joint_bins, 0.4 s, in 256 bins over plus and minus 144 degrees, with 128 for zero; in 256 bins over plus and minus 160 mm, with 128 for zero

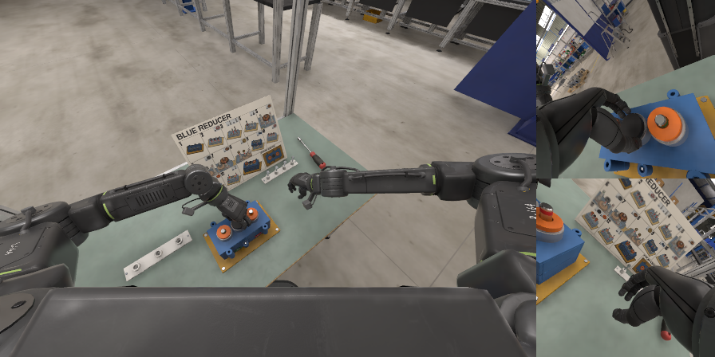R joints 76 48 -113 117 29 -42 62, 444 -103 980, 0 0 -100, 81 59 0, 22, tips 13 22 105, 20 57 105, 5 57 105, -8 34 56, -18 33 50. L joints 45 51 -74 116 89 -63 -61, 333 100 985, 0 -1 -100, 42 91 -1, 42, tips 13 -11 105, 20 -65 105, 6 -66 106, -8 -34 50, -18 -33 45. Torso joints 892. Base. Head 0 56. Camera 125 0 1550, 56 0 -83, 0 -100 0

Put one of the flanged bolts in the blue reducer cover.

132 129 125 123 134 134 123 67 128 128 128 128 128 128 128 128 128 128 128 128 128 128 128 130 130 131 132 126 130 141 160 128 130 128 128 124 128 128 125 127 128 128 130 128 128 130 128 128 128 128 128 128
